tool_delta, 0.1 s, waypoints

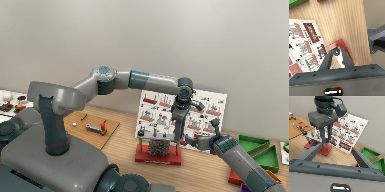R 270 941 1074, -14 54 83, 99 0 17, 128. L 185 1016 1172, 0 100 0, -43 0 -90, 38. Base. Camera 1169, 1 57 82, 100 -2 0

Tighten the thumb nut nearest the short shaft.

R500500500 L500500500 B500500500
